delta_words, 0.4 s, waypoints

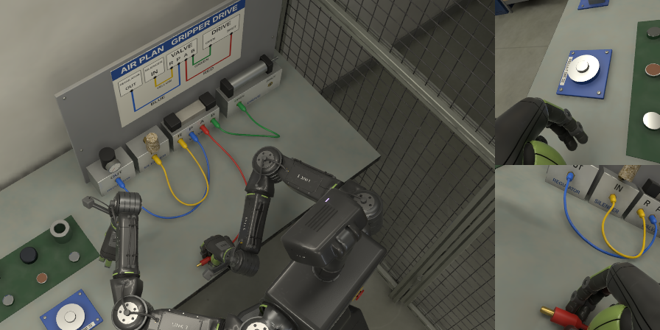R 1 1840 675, -19 98 -4, -46 -5 88, 10, tips 15 36 123, 23 62 125, 6 61 124, -10 40 59, -21 40 53. L -284 1739 663, -14 96 26, 23 -22 95, 30, tips 15 -24 124, 24 -69 126, 6 -70 125, -10 -40 66, -21 -39 59. Base. Camera 1856, 6 88 48, 100 -6 0

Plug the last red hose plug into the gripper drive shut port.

R up 9 tipaway 0 close 10t501508498i499494498m500496499r500501498l500501498 L right 1 open 1t500500500i499500500r500500500l500500499 B500500500
